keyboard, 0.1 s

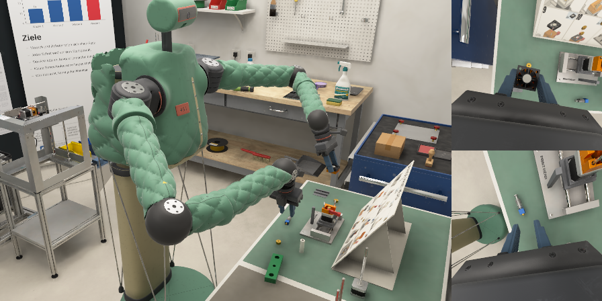R 237 818 1272, 16 95 27, 84 1 -54, 30. L 456 750 1505, 35 90 -25, -58 0 -81, 41. Base. Camera 900, 0 41 91, 100 -1 0

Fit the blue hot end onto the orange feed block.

R> d2 f5 w8 q2 z2 L> x6
